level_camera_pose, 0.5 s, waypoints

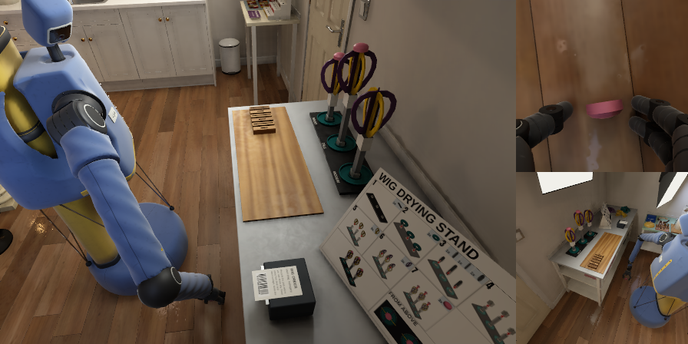R -284 1526 672, -3 98 22, 100 5 -7, 76, tips 0 -50 177, 15 48 178, -15 48 178. Base. Camera 1556, -2 68 74, 100 2 0
R429881418497598522600505493076t500500500i500500500m500500500 B500500500

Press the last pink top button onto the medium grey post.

R430881418496597522600505493033t500522500i500479500m500479500
